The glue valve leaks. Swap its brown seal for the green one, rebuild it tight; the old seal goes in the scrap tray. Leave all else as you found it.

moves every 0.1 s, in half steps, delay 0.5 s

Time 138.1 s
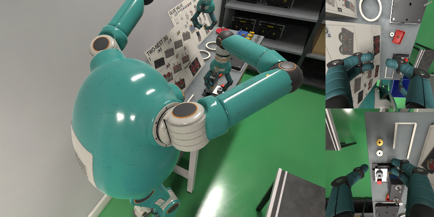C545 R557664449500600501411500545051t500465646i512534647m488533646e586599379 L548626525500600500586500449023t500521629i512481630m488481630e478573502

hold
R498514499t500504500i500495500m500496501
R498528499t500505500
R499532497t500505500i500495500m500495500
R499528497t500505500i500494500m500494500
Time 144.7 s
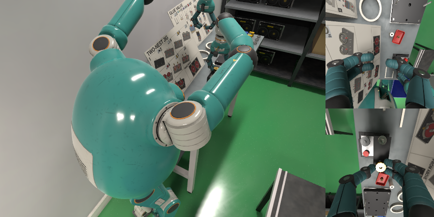C545 R561657482500600500413500550017t500483644i512517646m488517646e563599406 L548626525500600500586500449023t500521629i512481630m488481630e478573501

R497498501499616502500e500492500
R497498501499616502500
R497498501497616501500
R497498503497616501500
R498498504498618499500e497492501
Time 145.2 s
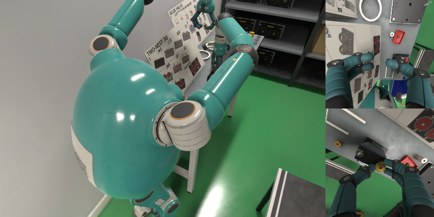C545 R560657481500600500505500600017t500482645i512516646m488516646e563598406 L548626526500600500586500449023t500521629i512481630m488481630e478573502

R498498504500618500500
R499498502499616502500
R499498502499618502500e493490501
R501500503497618501500
R501498503497618501500
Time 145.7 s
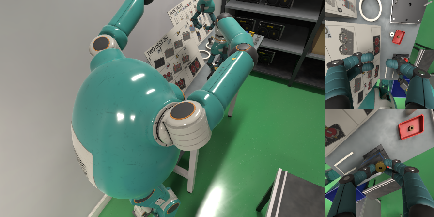C545 R560657482500600500595500530017t500482645i512516646m488517646e563597406 L548626526500600500586500449023t500521629i512481630m488481630e478573502

R501500503497618501500
R501498503498586499500e499492502
R499498502500538500500
hold
R500498500
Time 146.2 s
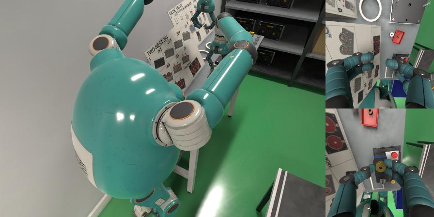C545 R560657482500600500577500436017t500483645i512517647m488517647e562596407 L548626525500600500586500449023t500521629i512481630m488481630e478573501

R500500500500500500500
Ri500493497m500494498
R500498500500502500500t500504499i500497499m500497499
Rt500499500i500501500m500501500
Rt500498500i500502500m500502500
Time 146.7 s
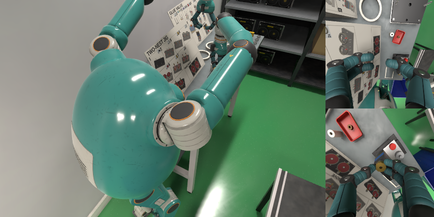C545 R560657482500600500536500407017t500483645i512517647m488517647e562595407 L548626526500600500586500449023t500521629i512481630m488481630e478573502

Rt500497500i500503500m500503500
R500496500501470498500t500496500i500504500m500504500
R498490499501428498500t500495500i500505500m500505500
R498488499500402500500m500503500
R499488497502394501500i500502500e501496498
R499492497502390501500e502494496
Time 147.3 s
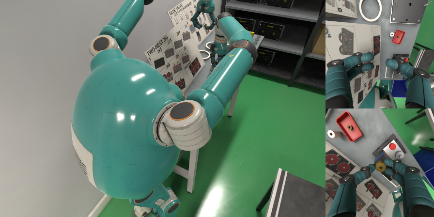C545 R560657482500600500535500406020t500481645i512519647m488519647e562595407 L548626526500600500586500449023t500521629i512481630m488481630e478573502

R501494498503390499500t500499501
R499500497501390498500
R501498498503392499500
R503500499503392499500
R501500498501392498500e500500500
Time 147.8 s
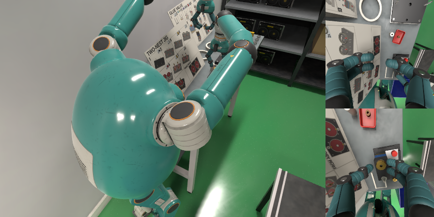C545 R560654482500600500590500457030t500476645i512524647m488523647e562594406 L548626526500600500586500449023t500521629i512481630m488481630e478573502

R501500498500390500500
R500500500502390501500
R503502499502392501500
R503500499501392498500e500498500
R502500501501392498500
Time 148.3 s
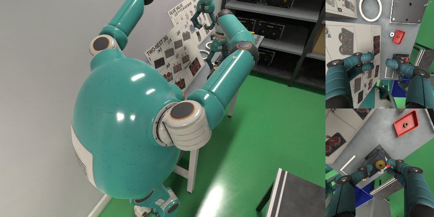C545 R560654482500600501589500546031t500475646i512524647m488523647e563596406 L548626526500600500586500449023t500521629i512481630m488481630e478573502

R502498501503392499500
R502500501502392501500
R502500501502392501500e497500501
R502500501501392498500
R501498503503392499500
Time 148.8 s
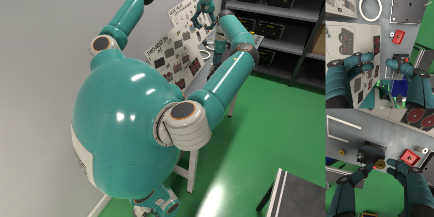C545 R560654481500600500506500600031t500475646i512524647m488523647e563597406 L548626526500600500586500449023t500521629i512481630m488481630e478574502

R499502502503392499500
R500502500501392498500
R501500503501390498500e497498503
R499500502502390501500
R499502502503392499500
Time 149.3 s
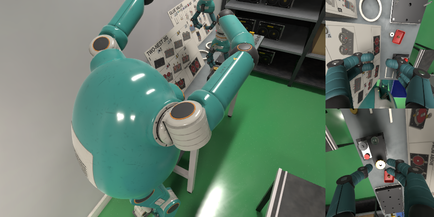C545 R561654482500600500418500557031t500475646i512524647m488523647e563597406 L548626526500600500586500449023t500521629i512481630m488481630e478573502

R499508502503392499500
R499514502501390498500e497504503
R499514502501390498500e497504501
R498508499500420500500e500504500
R498504499500464500500e501502498
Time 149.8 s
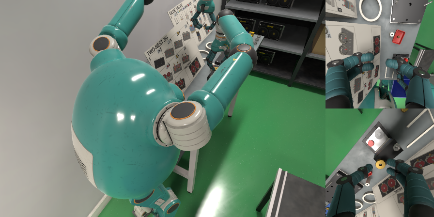C545 R561654482500600500414500449031t500475646i512524647m488523647e563599407 L548626526500600500586500449023t500521629i512481630m488481630e478573502

hold
hold
Rt500502500i500499500m500499500
R500500500500502500500t500506500i500494500m500494500
R500500500500504500500
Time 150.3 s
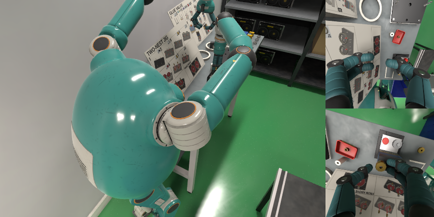C545 R560657482500600500483500401031t500475646i512524647m488523647e562601407 L548626526500600500586500449023t500521629i512481630m488481630e478574502

R500500500500504500500t500506500i500494500m500494500
R500500500500506500500t500504499i500497499m500497499
R500500500500514500500t500510496i500493497m500493497
R502500501499530502500t500514494i500489496m500489496
R502500501499564502500t500513495i500491497m500490497
